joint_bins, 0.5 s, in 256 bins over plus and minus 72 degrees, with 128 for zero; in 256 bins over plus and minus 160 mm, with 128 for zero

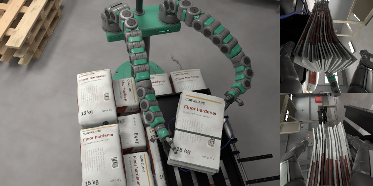R joints -22 32 10 5 -36 -7 -145, 1094 -62 846, 97 22 -13, -12 -3 -99, 92, tips 0 -56 145, 12 53 147, -12 53 147. L joints 12 30 12 8 89 30 59, 896 285 877, 56 -83 1, 0 1 100, 126, tips 0 93 134, 12 -86 139, -12 -86 139. Camera 1551 -367 2250, -53 13 -84, 22 98 1

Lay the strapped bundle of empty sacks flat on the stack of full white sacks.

129 128 127 127 128 129 129 157 128 133 128 128 123 128 128 123 128 128 128 128 128 128 128 128 255 128 129 126 128 132 131 128 132 130
